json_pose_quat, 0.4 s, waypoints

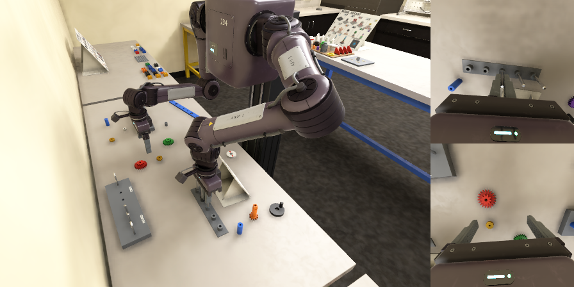R 425 -128 82, 0 0 -100, 0 -100 0, 110. L 327 257 63, 0 0 -100, 0 -100 0, 7. Base. Camera 574 739 699, -40 -69 -60, -87 50 0
{"right": {"position": [0.425, -0.128, 0.082], "rotation": [0.001, 1.000, 0.000, -0.001], "gripper": 0.110}, "left": {"position": [0.327, 0.257, 0.063], "rotation": [0.001, -1.000, 0.002, 0.000], "gripper": 0.007}, "base": [0.000, 0.000, 0.000]}

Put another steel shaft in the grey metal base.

{"right": {"position": [0.425, -0.128, 0.081]}, "left": {"position": [0.336, 0.252, 0.104], "rotation": [0.000, -1.000, 0.000, 0.001], "gripper": 0.000}}
